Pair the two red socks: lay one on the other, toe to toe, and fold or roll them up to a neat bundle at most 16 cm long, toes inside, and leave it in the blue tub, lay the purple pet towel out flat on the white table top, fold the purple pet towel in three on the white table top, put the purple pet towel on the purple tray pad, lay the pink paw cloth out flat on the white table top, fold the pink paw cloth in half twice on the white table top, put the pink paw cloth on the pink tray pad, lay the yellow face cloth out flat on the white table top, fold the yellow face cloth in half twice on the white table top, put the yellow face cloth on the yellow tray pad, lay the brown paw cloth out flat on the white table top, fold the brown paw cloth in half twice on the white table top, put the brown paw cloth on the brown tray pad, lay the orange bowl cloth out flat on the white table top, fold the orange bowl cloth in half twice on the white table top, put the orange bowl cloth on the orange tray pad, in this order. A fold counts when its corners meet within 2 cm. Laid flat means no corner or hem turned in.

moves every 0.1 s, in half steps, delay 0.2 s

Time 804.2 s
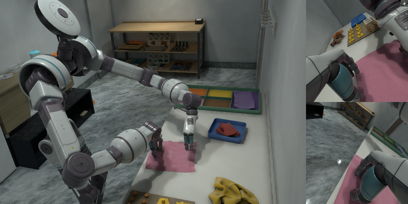C527 R487750583500600500526500597044t521526653i530590654m506590654e412685472 L535735576500600500511500599043t521474653i530410655m506410654e479676694

Rm501500501
hold
R498504498 L500504498
R498500498i500501500 L497508496500502500500
R498494500m499500499 L497516492502506500500
R500488500e507490495 L494520491502508500500
R502486500i500499500 L494526491500508500500
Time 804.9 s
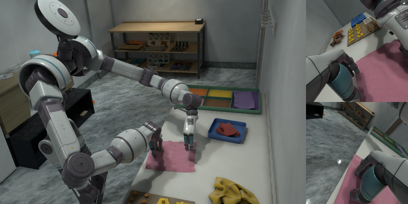C527 R487750583500600499526501597044t521526653i530590655m506590655e412685472 L535736575500600500512500599043t521474653i530410655m506410654e480677693

R500490498500498500500 L495530495500506500500
R500496498500496500500 L499532496502504500500
R503500495500492500500 L500534498
R503506495500490500500 L500534500
R501512496500492500500 L500532500
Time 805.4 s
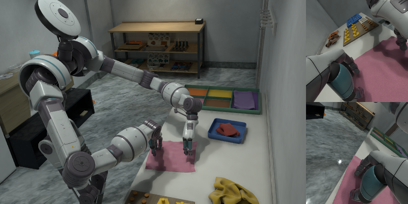C527 R487747583500600499524501597043t521526653i530590655m505590654e413683471 L534743574500600501518499598043t521474653i530410655m506410654e479680690

R500514498 L500526500
R500516500 L498520500
R500514500 L498512500e500498498
L500508500
Ri500501500 Li500499500
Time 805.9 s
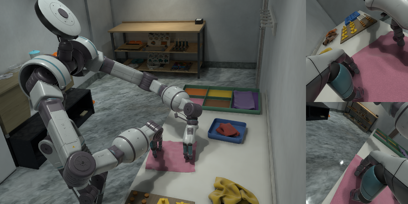C527 R488750582500600499519501598043t521526653i530589655m505590654e413683472 L534750574500600501518499598043t521474653i530410654m506410654e478682688

hold
hold
Rt500501500i500499500 L500506502
Rt501506499i500496499m500499500 Lt501492499i500504500m500502500
Rt501514497i500491498m501496499 Lt501485497i500509499m500504499
Rt502521495i500487497m501494498 Lt502479496i500513498m500506499
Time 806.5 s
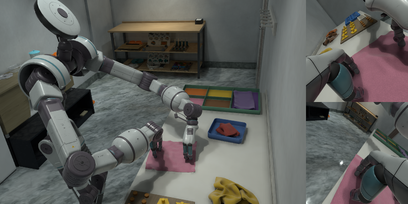C527 R488750583500600500519500598043t521526653i530589654m505590654e413683472 L534750573500600501517499598043t521474653i530411654m506410654e478682688

Rt502527493i500482496m501491498 Lt502478494i500515496m500508498
Rm500492498 Lt499510502i500496501m500499501
Rt501514496i500489497m500493499 Lt498515504i500493503m500499502
Rt500503500i500495499m500495500 Li500491503
Rt500499501i500497500m500498501 Lt500503502i500498502m500501501
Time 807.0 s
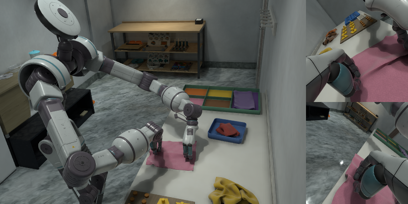C527 R488750582500600499519501598002t523553647i530572651m506580651e413683472 L534750574500600501517499598018t522458650i530422652m506417653e478682689

Rt500495503i500499501m500500502 Lt501495500i500501500m500501500
Rt500493503i500501501 Lt501487498i500506499m500504499
Rt500492503i500502501 Lt501484496i500508498m500505498
Ri500502501 Lt501486496i500509498m500506499
Rt499493502i500505502m500501501 Lt499508502i500496502m500499501
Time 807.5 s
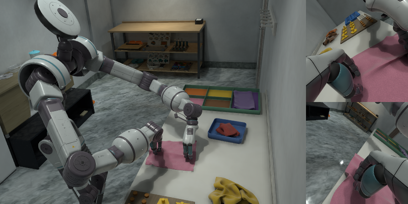C527 R488750582500600499519501598005t522549650i530571652m506577653e413683472 L534750573500600501518499598019t522460652i530422653m506418654e478682688

Rt499493502i500506502 Lt499510503i500495502m500501501
Rt499494502i500506502 Lt499505502i500497501m500499501
Rt500495502i500506502m499501501 Lt501491498i500503499m500502499
Lt501488497i500505499m500503499
Rt500499500i500504501 Lt502484495i500509497m500505498
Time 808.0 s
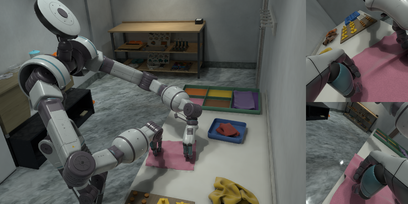C527 R488750582500600499519501598016t521540653i530575653m506578654e413683472 L534750574500600501517499598016t521460652i530425653m506421654e478682688

Rt500507498i500498499m500498499 Li500508498m500505499
Rt501513496i500493498m501495498 Lt501494498i500505499
Rt501516496i500491498m501495498 Lt500499500i500502500m500501500
Rt502519494i500488497m500494498 Lt501494499i500505499m500502500
Rt502518493i499488496m500494498
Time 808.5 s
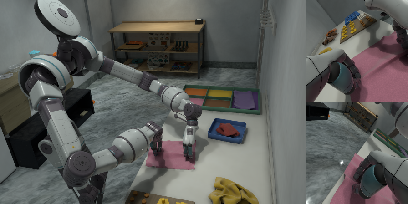C527 R488750582500600499519501598006t522548651i530572653m506575653e413683472 L534750574500600501517499598000t523445649i530432652m506427652e478682688

Rt502520492i499487495m500493498 Lt502487495i499510496m500505499
Ri499486495 Lt501488495i499510496m500505499
Rt503520491i500485494m500496499 Lt502484493i499513495m500505499
Rt503521491i500484494m500496499 Li500514495m500504499
Ri500483494 Lt503483493
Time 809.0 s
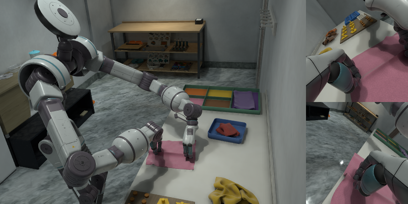C527 R488750582500600499519501598000t522553650i529570653m506568651e413683472 L534750574500600501517499598000t522443649i529432652m506432651e478682688

Li500515494m501503499
Rt503522490m500496498 Lt503482492i499516494m501504499
Ri499483493m500496499
Rt503523490
Lt503481492i498516493
Ri500482493m501496498 Lm500504499
Li499517493m500504498
Lt504480491m500505498
Rt503524490
Li499518492
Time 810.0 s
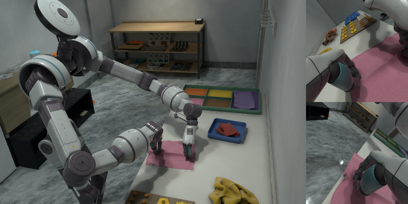C527 R488750582500600499519501598000t523553651i530569654m506566652e413683472 L534750574500600501517499598000t521442650i530433653m506434652e478682688

R498502500t502521491i499484494m500496499 L500502500t503483492i498515493m500504498
R500500500t500509496i499490497m499500500 L500498500t502495498i498507497m500499500
R500496500t499494501i499501500m499506502 L500494502t500509502i498497500m500495502
R500494502t499488502i499505500m500509502 L502492502t500517503i500491501m500490502
R501492504i500504500m500507502 L500492502t500513503i500495501m500494502
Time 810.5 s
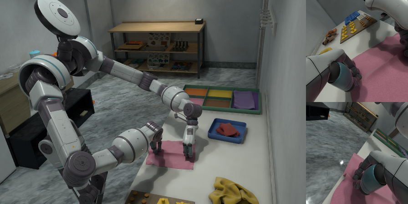C527 R488750582500600499519501598000t522552651i530570654m506566652e413683472 L534750574500600501517499598000t521443650i530433654m506434652e478682689

R501490504t499489502i500507501m500506501 L499490504t501511502i500493501m500494501
R501488506t500496501i500503501m500502501 L501488506t500504501i500498501m500498501
R501486508t500495500i500505500m500505500 L501486508t500506500i500495500m500495500
R502488512t500499500i500502500m500502500 L502488510t500502500i500498500m500498500
R502490512t500495500i500505500m500505500 L502490514t500505500i500495500m500495500
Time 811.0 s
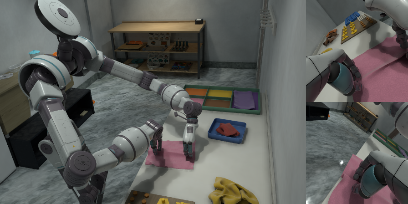C527 R488747583500600499519501598017t521539654i530576655m506576655e414682472 L534747575501600501517499598014t521459653i530425655m506425655e478680690

R502492512t500499500i500501500m500501500 L502494514t500501500i500499500m500499500
R501494508t500496500i500504500m500504500 L502496510t500504500i500496500m500496500
R501496504t500494500i500506500m500506500 L501498506t500507500i500494500m500494500
Rt500490500i500510500m500510500 L500498502t500510500i500490500m500490500
R500500500t500489500i500511500m500511500 Lt500511500i500489500m500489500
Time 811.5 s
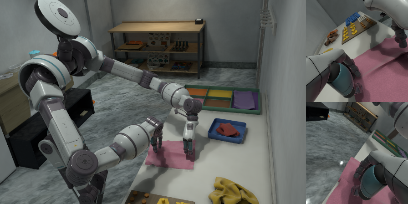C527 R488745586500600499519501598026t521535653i530581654m506581655e416682473 L535745578501600501517499598023t521464653i530420655m506420654e478680693

Rt500491500i500509500m500509500 Lt500510500i500490500m500490500
Ri500505500 Lm500494500
hold
hold
R500504500 L500504500
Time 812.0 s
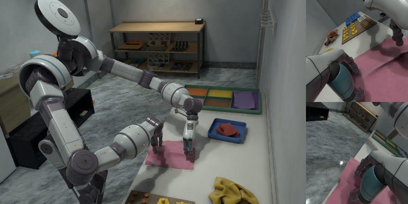C527 R488744586500600499519501598052t521522654i530594655m506594655e416682473 L535745578500600501517499598051t521478653i530406655m506406654e478679693

R500508502500498502500 L500508502
R498514502 L498514502498498502500
R500518502500496500500 L498518502
R500520500 L500520502500498500500
R500518500 L500518502
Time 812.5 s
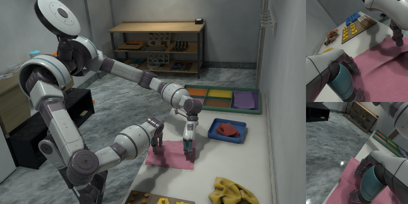C527 R488747586500600499518501598052t521522654i530594655m506594655e416683474 L534747578499600501517499599052t521478653i530406655m506406655e477681693

R500516500 L500516500
R500514502 L498514500
R500508500 L500508500
hold
hold
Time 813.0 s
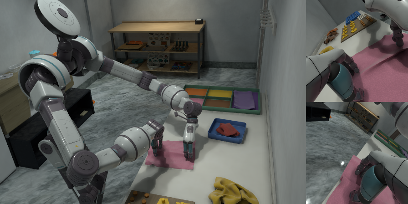C527 R488750587500600499517501599052t521521654i530594654m506594654e416685475 L535750578500600500516500599052t521478653i530406655m506406654e477682692

Rt501502499i500499500m500499500 Lt501498500i500501500m500500501
Ri500498500 Lt501496500i500502500
Rt501503500i500499500m500500501 Lt501492499i500505499m500501500
Rt500506500i500497500m500499500 Lt501488498i500507499m500503499
Rt501512499i500494499m500497499
Rt501516498i500491499m500495499 L500506502t500496500i500503500m500502500
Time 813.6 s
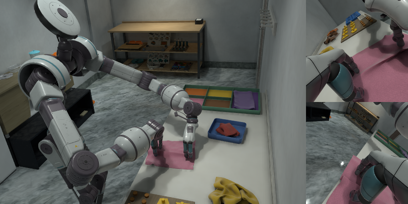C527 R488750587500600500517500599049t521524653i530593654m506593654e416685475 L534750578500600500516500599043t522472652i530410654m506408654e477682692

Rt501514497i500491498m500495499 Lm500502500
Rt501510498i500493499m500496500 Lm500501501
Rt500502500i500497500m500497500 Lt500501500
Rt499497502i500501501 Lt500502500
Ri500501501 Lt499500500i500502500m500502500
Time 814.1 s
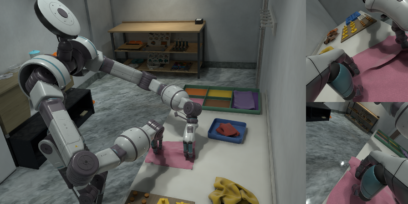C527 R488750587500600500517500599025t522540651i530583653m506587653e416685475 L534750578500600500516500599036t522468652i530412654m506410654e477682692

Rt499494501i500502501m500501501 Lt500498500i500502500
Rt499491501i500504501 Lt500497500i500503500
Rt500490501i500505501m500502501 Lt500498500
Rt500492501 Lt500500501i500502500
Rt500493501i500505501m500502501 Lt500502500i500501500
Rt500499501i500503501 Lt500499500i500502500m500502501
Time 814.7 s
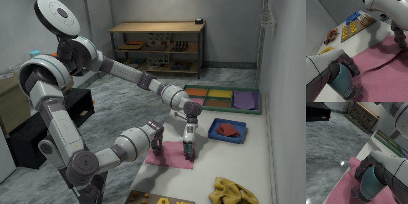C527 R488750586500600500517500599036t521530653i530585654m506587654e416685475 L534750578500600500516500599033t522466652i530414654m506412654e477682692

Rt500505500i500499500m500499500 Lt500497499i500504499m500503500
Rt501510498i500495499m500498499
Rt501513497i500493498m500497499 Lt500498500i500502500
Rt501515496i500491498m500495499 Lt500496499i500502500m500501500
Rt501516496i500490498m500495499 Lt501491498i500506499m500503500
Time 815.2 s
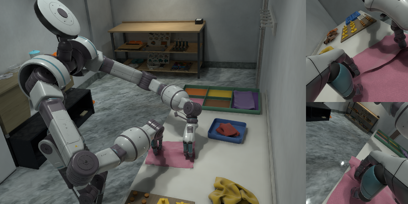C527 R488750587500600499517501599028t522536652i530583653m506586653e416685475 L534750578500600500516500599028t522464652i530417653m506415653e477682692

Rt502518495i500488497m500493499 Lt501483495i500512497m500506499
Rt502514496i500490498m500494499 Lt502480494i499514496m500507498
R500502500t501511497i500491498m500494499 Lt502481494i499513496m500508498
Rt500507498i500493499 Lt501489497i500508498
Rt500506498m500496500 Lt501489496i500510497m500505499
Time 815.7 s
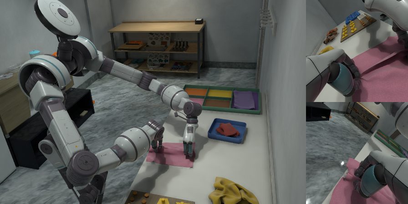C527 R488750586500600499517501599002t523553648i530572652m506577652e416685475 L534751578500600501516499599002t523447648i529428651m506423651e477682692

Rt500504499i500494499 Lt501490497i500510498m500504500
Rt500505499 Lt501489496i500511497m500504500
Rt500504499 Lt501490497i500510497
Rt501511497i500490497m501496499 Lt501487495i500512496m500505499
Lt501488496
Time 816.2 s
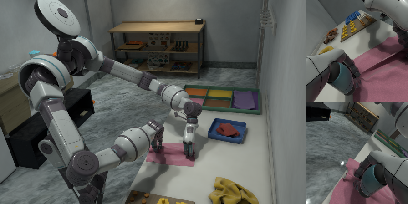C527 R488750586500600499517501598001t523552649i530572653m506574652e416685475 L534750578500600501516499599000t523447649i530428653m506426652e477682692

Rt501517493i499486495m500494498 Lt501484493i499515495m500506498
Rt501519492i499484494m500493498 Lt501482493i499516495m501507498
Li499516494
Rt502519492 Lt502481492i500517494
Rt502520491i500483493m500494498 Lt502480491i500518493m500507497
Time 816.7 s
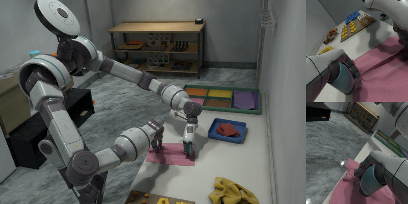C527 R488750586500600499517501599000t523553650i530572653m506571652e416685475 L534750578500600501516499599000t523447650i530428653m506428653e477682692

hold
Ri499482493
Rt502520491m501494498
Rt502521491i499482493 Li498518493m501507497
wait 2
Rm500494498 Lt501479491
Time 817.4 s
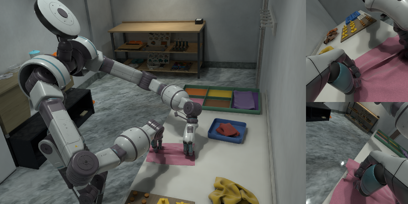C527 R488750586500600499517501599000t523553650i529572654m506570652e416685475 L534750578500600501516499599000t524447650i530428654m506429653e477682692

Ri500481493
hold
Rt502522491
Lm500507497
R500502500i499481492m500494497 L500502502
R500496500t502523490 L500494502
R500484502i499480492m500493497 L502484500t502479491
R500472502 L502472500i499519493
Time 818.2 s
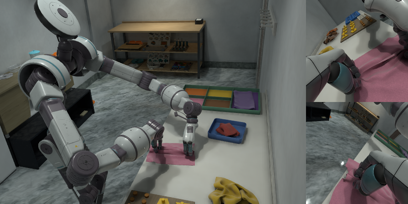C527 R488750586500600499517501598000t523553651i530572654m506569652e416685475 L534750579500600501516499599000t523447650i530428654m506429653e477682693

R500464500 L500464498e510480508
R500460498500502500500 L500460498500502500500m501507497
R501458496500504500500 L501458494500504500500t502478490i500519492m501508497
R503456493500504500500t502523490e504476487 L502458487500504500500
R502460489500504502500 L501460482498504502500
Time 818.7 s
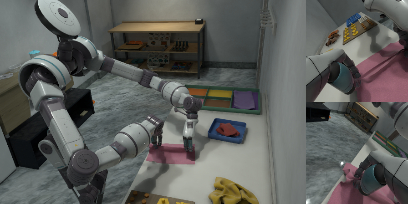C527 R489740586500600499519501598000t523553651i530572654m506568652e417681473 L535740578500600501517499598000t523448650i529429654m506430653e479678694

R502458489500504502500 L502458479498506502500
R502462489500504502500i499479492 L501460482500506500500t502477490
R504460487500504500500 L501460482500504500500
R504460487500504500500 L503460481500504500500
R504460489500504500500m501494498 L502460479500506500500i500520492
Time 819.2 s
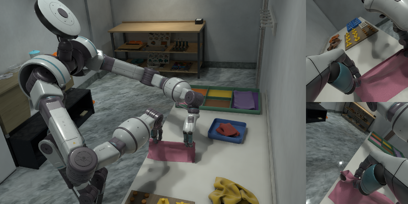C527 R489729583500600499522501597000t522553651i528572655m506567652e417676470 L535729573500600500522500598000t523448650i529429654m506430653e482674690

R504462487502506500500t503524489i501478491 L502462479500506500500
R503466485 L502466479500506500500
R504472487500504500500 L503470481500506500500e515480481
R505476491500504500500 L501476484
R503484493 L500486490500502502500
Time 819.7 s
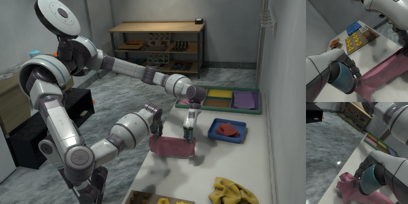C527 R490720580500600500526500597000t523553651i529572655m506567653e416672467 L536719568500600500527500596000t524448651i531429654m506430653e486669685

hold
hold
hold
L500500500
hold
